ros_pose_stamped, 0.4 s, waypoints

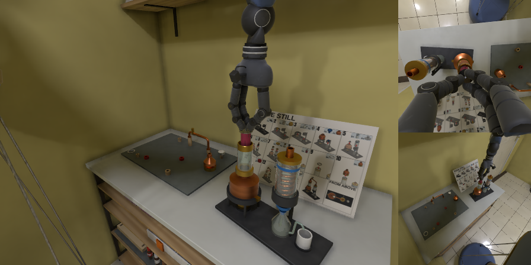R 614 -474 323, 1 7 -100, 17 98 7, 0, tips 0 -12 177, 15 8 179, -15 6 178. Base. Camera 102 -747 535, 68 62 -38, 65 -75 -5
pose: {position: {x: 0.6144, y: -0.4743, z: 0.3227}, orientation: {x: 0.086, y: 0.996, z: 0.033, w: 0.002}}
gripper: {position: 0.0000}
thumb: {thumb_x: 0.0000, thumb_y: -0.0116, thumb_z: 0.1767}
index: {index_x: 0.0152, index_y: 0.0082, index_z: 0.1785}
middle: {middle_x: -0.0152, middle_y: 0.0061, middle_z: 0.1782}
base: {forward: 0.0000, left: 0.0000, turn_left: 0.000}

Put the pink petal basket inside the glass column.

pose: {position: {x: 0.6145, y: -0.4746, z: 0.3122}, orientation: {x: 0.086, y: 0.996, z: 0.033, w: 0.002}}
gripper: {position: 0.0002}
thumb: {thumb_x: 0.0000, thumb_y: -0.0089, thumb_z: 0.1760}
index: {index_x: 0.0152, index_y: 0.0059, index_z: 0.1777}
middle: {middle_x: -0.0152, middle_y: 0.0040, middle_z: 0.1776}
